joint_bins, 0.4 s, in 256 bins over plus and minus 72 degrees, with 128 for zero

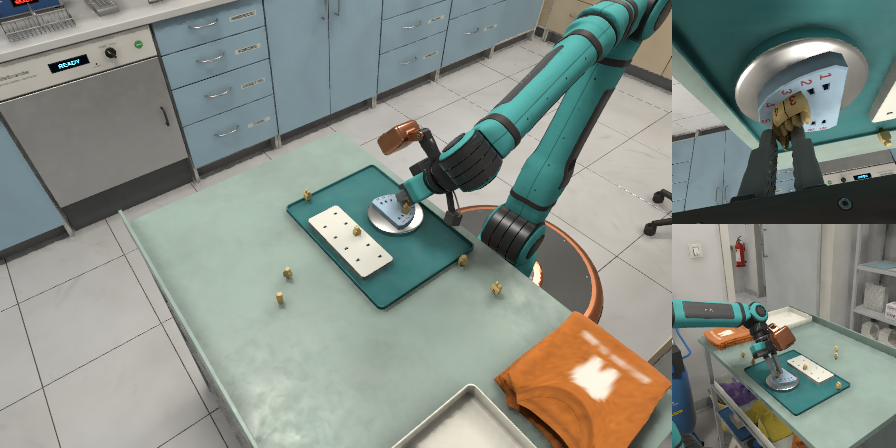R joints 1 -22 130 -38 80 106, 398 -139 61, -7 -61 -79, 99 -12 0, 14. Camera 1004 286 732, -47 -50 -72, -72 69 -1

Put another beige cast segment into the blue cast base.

128 128 129 127 127 129 1
